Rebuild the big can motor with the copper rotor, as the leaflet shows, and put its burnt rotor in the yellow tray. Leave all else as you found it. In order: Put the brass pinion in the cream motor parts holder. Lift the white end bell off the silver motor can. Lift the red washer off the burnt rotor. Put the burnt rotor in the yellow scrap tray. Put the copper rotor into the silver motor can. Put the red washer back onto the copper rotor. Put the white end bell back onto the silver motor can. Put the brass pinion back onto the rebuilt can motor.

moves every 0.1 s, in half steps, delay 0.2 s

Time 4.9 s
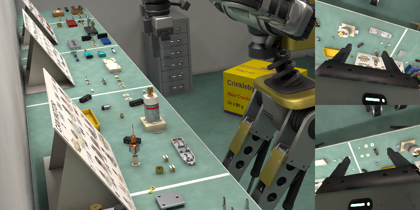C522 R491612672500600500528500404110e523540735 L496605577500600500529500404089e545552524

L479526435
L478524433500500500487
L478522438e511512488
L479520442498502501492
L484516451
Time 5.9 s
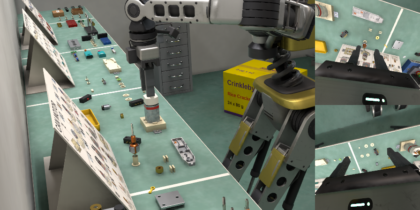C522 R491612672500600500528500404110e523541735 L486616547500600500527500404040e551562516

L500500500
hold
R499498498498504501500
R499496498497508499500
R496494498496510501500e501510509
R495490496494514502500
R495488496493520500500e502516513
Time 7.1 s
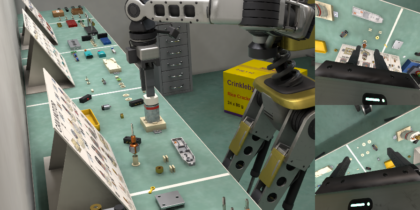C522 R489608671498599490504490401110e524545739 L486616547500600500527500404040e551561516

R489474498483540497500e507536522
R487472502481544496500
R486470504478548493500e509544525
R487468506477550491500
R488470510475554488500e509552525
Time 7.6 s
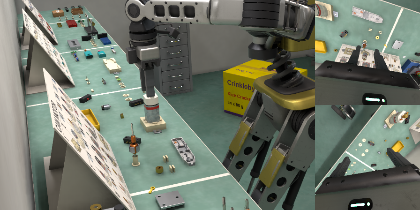C522 R486601671494597475466475409110e526554745 L486616547500600500527500404040e551562516

R487468513471556485500
R484468520469560482500
R481468522465562480500
R478472521459562477500
R467484519451560477500
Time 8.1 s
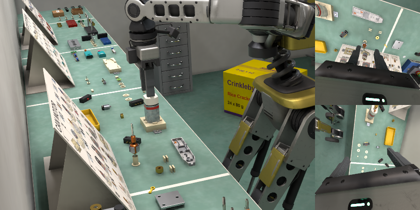C522 R482592674489589455423464448110e529569751 L486616548500600500527500404040e551561515

R452504503447546485500
R441524479452524500500
R443538461465504516500e503558493
R449540452475494528500e496550491
R458540446481490534500e492542488
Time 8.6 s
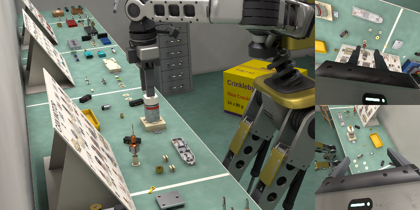C522 R470593674476564427407463498110e533591753 L486616548500600500527500404040e551561515

R463542443483490535500
R468542440484492537500
R474540438485492536500
R483536434486492533500e483540482
R491532432485494529500e480536480
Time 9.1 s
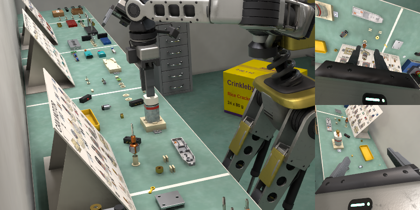C522 R460604659466541415422437501110e532602750 L486616548500600500527500404040e551561515

R501530428486492519500e476536475
R511524421488488503500e466534467
R521520415488484486500e456532459
R528514412491480475500e449526455
R537508414496478469500
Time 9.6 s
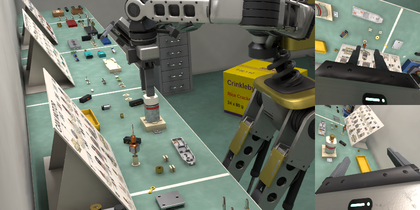C522 R460612639469524408431428504110e525613743 L486616548500600500527500404040e551561516

R543504419504476466500e440506449
R548502423509474466500e438494450
R550502427512474468500e437486448
R552502433519474471500
R551504440525476476500e442472445
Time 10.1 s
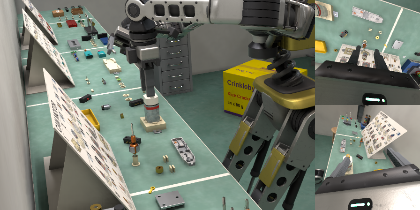C522 R470614617498530405414452487110e510617730 L486616548500600500527500404040e551561515

R551506447527480480500e444460448
R550508455531482482500e450456449
R546512465534484487500e453454447
R540512474537486490500e458446451
R534514482539490494500e464444452
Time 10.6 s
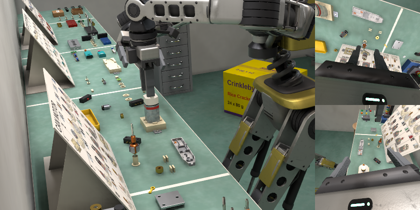C522 R484615602524551418411477460110e494609715 L486616548500600500527500404040e551561515

R527514490539494498500e469440453
R519516497539498501500e475440459
R514514503540500503500e480438458
R507512507539502505500e485438462
R500510512537504509500e489438464
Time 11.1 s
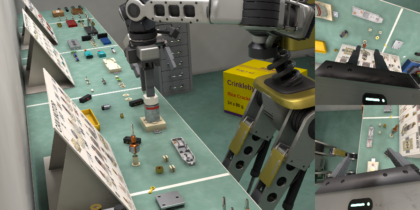C522 R492620599531576443414497450110e485594702 L486616548500600500527500404040e551561515

R494510516535508510500
R490506518534510511500e497444471
R487502520532510512500
R485500522529510512500e502446475
R483498521527510511500
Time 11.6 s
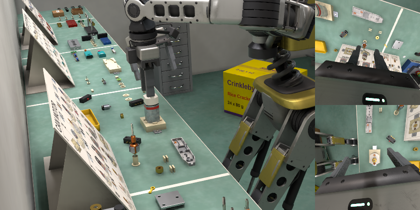C522 R491622603520593470410506456110e483578692 L486616548500600500527500404040e551561515

R483496521523510513500e507454481
R484496520520510513500
R485492517518510512500e509466485
R484492515515510509500
R487494513513508508500e507474488
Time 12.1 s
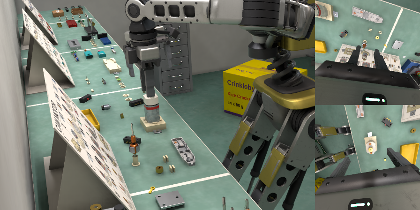C522 R487621608508599490406504466110e484566686 L486616547500600500527500404040e551561515

R490494511510506508500
R494496509506504506500
R496498505504504502500
R497498502
hold
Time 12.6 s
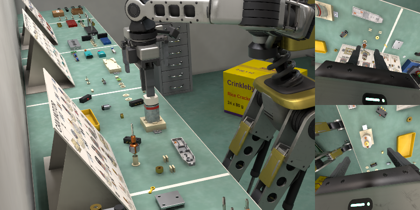C522 R484620611500600499404500472110e486560684 L486616548500600500527500404040e551561516

hold
R501510497500500500488
R503518493500500500470
R504524492
R504524492501500502480
R504528492
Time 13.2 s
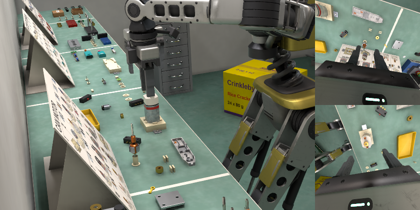C522 R484621611500600500404500473080e485561683 L486616548500600500527500404040e551561516

R503530491500498500482
R503530491
R504528492500500500488
R504522492
R504518495
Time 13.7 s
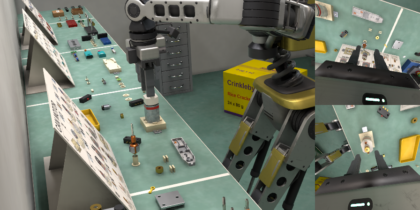C522 R485629609500600500404500472042e484564680 L486616548500600500527500404040e551561516

hold
R502504499
hold
hold
R497502499500500500503
R496506498500500500497
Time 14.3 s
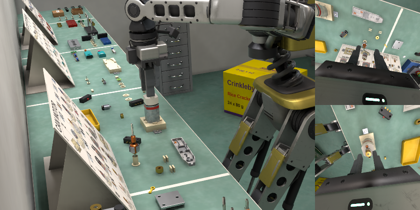C522 R486633607500600500404500473030e484566678 L486616548500600500527500404040e551561516

R496510498
R496512498
R497512499
R497512499e501498497
hold
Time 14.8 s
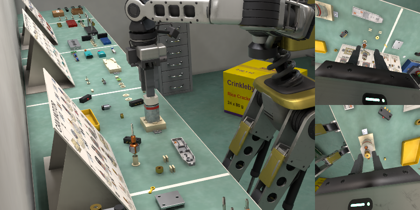C522 R485635607500600500404500473027e484567678 L486616548500600500527500404040e551561516

R499500498500500500503
hold
R500500500500500500496
hold
hold
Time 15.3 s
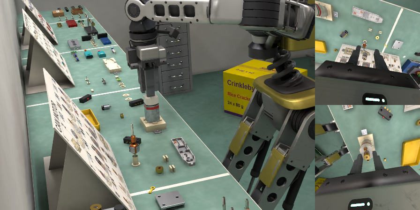C522 R485636607500600500404500473030e484567677 L486616548500600500527500404040e551561516

R501500502
R501500502500500500495
R503500501
R503502501
R501500502
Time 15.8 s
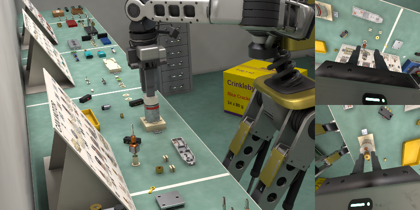C522 R485636607500600500404500473021e484567678 L486616548500600500527500404040e551561515

hold
hold
hold
R500500500500500500479
hold
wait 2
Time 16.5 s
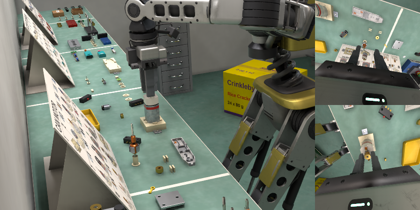C522 R485636607500600500404500473021e484567678 L486616548500600500527500404040e551561516

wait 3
R500496500
R500494500
R500494500
R500496500
R499496498
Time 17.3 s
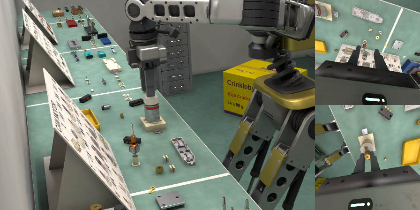C522 R485636607500600500404500473016e484566678 L486616548500600500527500404040e551561516

hold
hold
hold
R500494500
R498486501
R497474502
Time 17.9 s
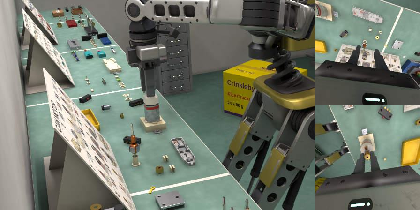C522 R485635607500600500404500473016e484566678 L486616548500600500527500404040e551561516

R491466501
R472472504
R449484507
R429498508
R416508507
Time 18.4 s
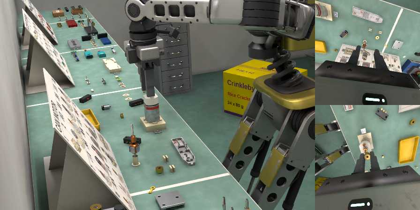C522 R482628608500600500404500473016e485564679 L486616548500600500527500404040e551561516

R415518508
R423528507
R446552505
R467574500
R484586501
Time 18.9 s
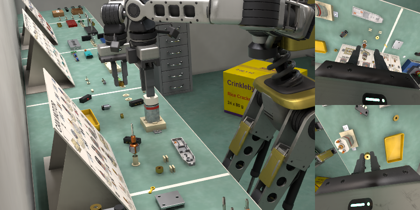C522 R461631610501600501404501473016e484569678 L486616548500600500527500404040e551561516

R493588500
R497584499
R500574500
R501556502
R503540501
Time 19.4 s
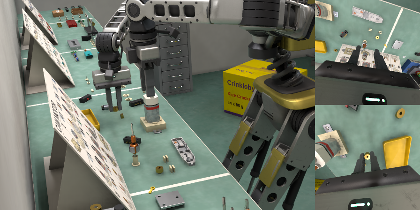C522 R456653610500600501404500473016e483581674 L486616548500600500527500404040e551561516

R502526499
R502518499
R502512499
R502508499
R502504499
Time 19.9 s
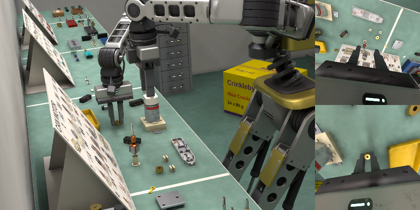C522 R457663610500600500404500473016e483586673 L486616548500600500527500404040e551561516

R502504499
hold
hold
hold
R500498500500500500515
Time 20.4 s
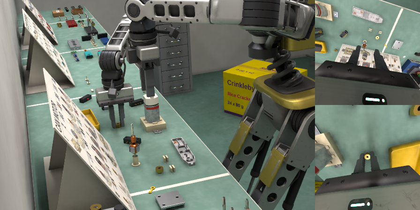C522 R457665610500600500404500473016e483587673 L486616548500600500527500404040e551561516

R500498500500500500512
hold
hold
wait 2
R500496500
R500488500e500486500
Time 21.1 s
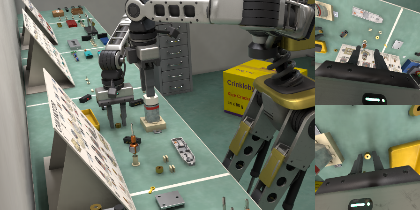C522 R457665610500600500404500473028e483587673 L486616548500600500527500404040e551561516

R500476500
R500464500500500500504
R500452500
R499438498500500500505
R499428498
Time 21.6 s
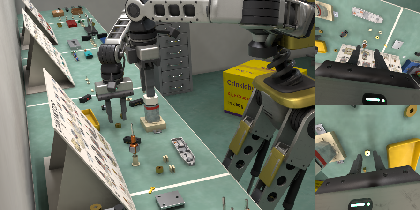C522 R457659610500600500404500473032e483584673 L486616548500600500527500404040e551561515

R500418500499500498508
R504416502
R511420502500500500508
R524428501
R540438500500500500503
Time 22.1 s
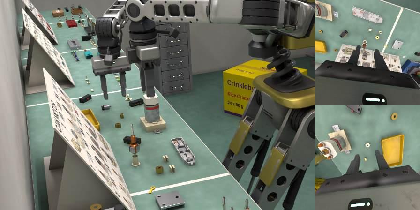C522 R458638610500600500404500473053e483574676 L486616548500600500527500404040e551561515

R560460497
R575482494e507474507
R580494495
R578502494
R563522494
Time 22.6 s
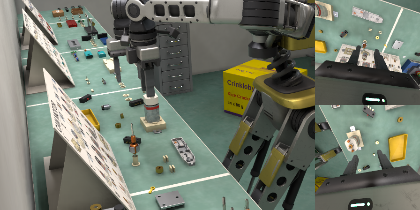C522 R472627609499600500404499473056e484565680 L486616547500600500527500404040e551561515

R544544495
R524548496
R508538497
R502526499 L500500500
R499518498
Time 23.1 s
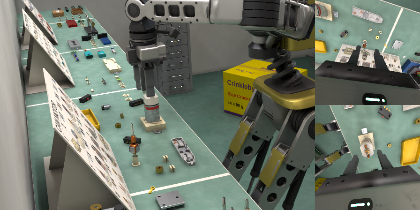C522 R485635608500600500404500473056e484566679 L486616548500600500527500404040e551561516

R499512498
R500508500
R502504499
R502502499
hold
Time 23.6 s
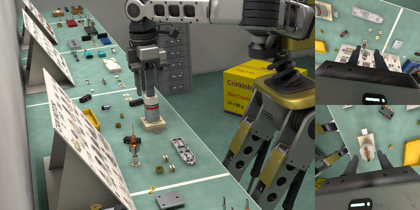C522 R485638608500600500404500473056e484568678 L486616547500600500527500404040e551561516

hold
R499506498500500500503
R499510498500500500496
R500516500
R500518500500500500493
R502516499
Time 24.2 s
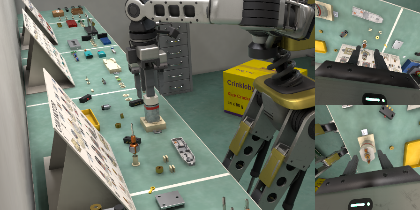C522 R485640607500600500404500473052e483569678 L486616547500600500527500404040e551561516

R500512500
R500508500
R497506499
R499504498
R500502500
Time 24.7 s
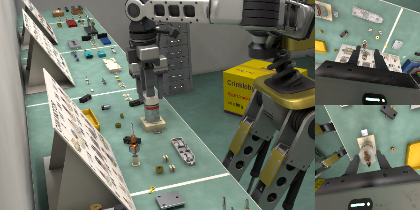C522 R485644607500600500404500473050e483571677 L486616548500600500527500404040e551561516

hold
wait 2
R500500500500500500460
R500500500500500500460
R500500500500500500460
R500500500500500500490
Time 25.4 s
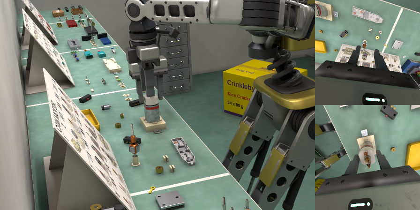C522 R485644607500600500404500473042e483571677 L486616547500600500527500404040e551561516

R500500500500500500490
R500500500500500500490
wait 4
R500498500
hold
R498494501
hold
R500492500
R502492499
hold
hold
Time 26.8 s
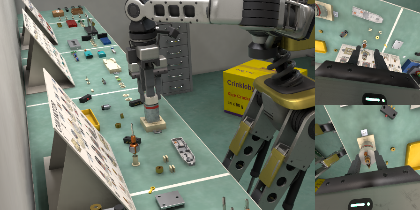C522 R485644607500600500404500473039e483571677 L486616547500600500527500404040e551561516

hold
R500498500
R500500500
R500502500
R500504500
R500504500
R500504500
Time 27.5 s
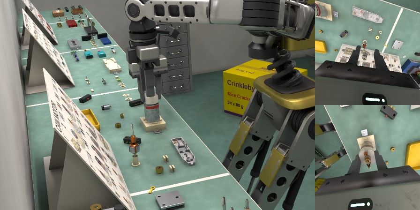C522 R485644607500600500404500473039e483571677 L486616547500600500527500404040e551561516

hold
R499504498
hold
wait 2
R500502500
R499500498
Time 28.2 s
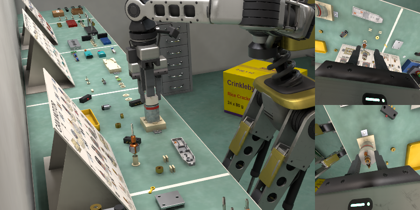C522 R485644607500600500404500473039e483571677 L486616548500600500527500404040e551561516

hold
R499498498
R499496498
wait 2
R500498500
R501500502
R501502502
R500504500
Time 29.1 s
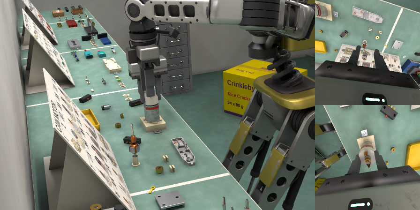C522 R485644607500600500404500473039e483571677 L486616547500600500527500404040e551561515

R500506500
hold
R500508500
R502510499
R502512499
R503514501
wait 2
R503512501
R502510499
R500508500
R500506500
